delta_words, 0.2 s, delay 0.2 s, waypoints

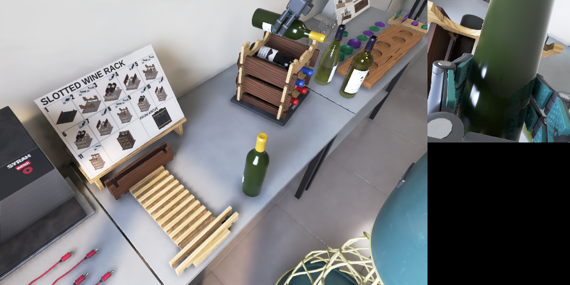R 281 568 1070, -31 93 21, 58 1 81, 73. Base. Camera 1708, 0 77 63, 100 0 0

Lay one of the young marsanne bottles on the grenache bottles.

R down 32 away 4 tipaway 1 close 10 B500500500
